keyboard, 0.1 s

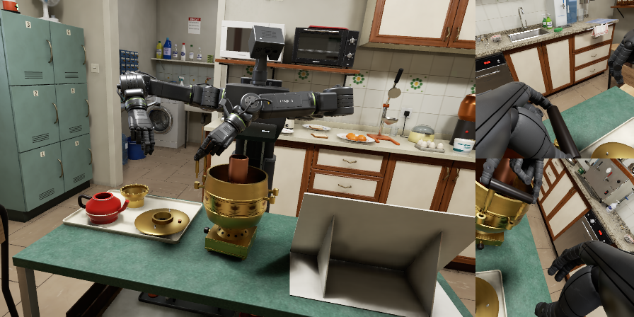R -256 248 854, 0 100 0, 52 0 -85, 36, tips 13 15 104, 20 64 105, 6 64 105, -8 34 55, -18 33 50. L -83 244 843, -52 84 16, 30 0 95, 49, tips 12 2 105, 12 -81 106, 5 -38 53, -9 -36 47, -18 -35 43. Base. Camera 532, 2 29 96, 100 -8 0

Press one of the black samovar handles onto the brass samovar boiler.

R> x1 L> x15
